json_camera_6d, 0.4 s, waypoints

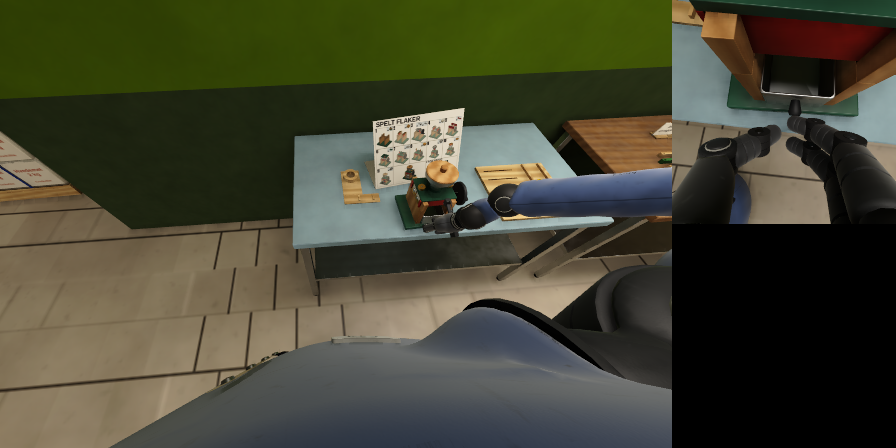R 393 17 991, -5 15 99, 99 -12 7, 6, tips 0 -15 176, 15 13 177, -15 14 178. Base. Camera 892, -1 -54 -84
{"arm": {"position": [0.393, 0.017, 0.991], "rotation": [-0.127, -0.981, 0.146, 0.991, -0.118, 0.067], "gripper": 0.006, "thumb": [0.000, -0.015, 0.176], "index": [0.015, 0.013, 0.177], "middle": [-0.015, 0.014, 0.178]}, "base": [0.000, 0.000, 0.000]}

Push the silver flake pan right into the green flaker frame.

{"arm": {"position": [0.393, 0.013, 0.993], "rotation": [-0.127, -0.981, 0.145, 0.991, -0.118, 0.067], "gripper": 0.006, "thumb": [0.000, -0.016, 0.177], "index": [0.015, 0.014, 0.178], "middle": [-0.015, 0.014, 0.179]}, "base": [-0.001, 0.001, 0.000]}
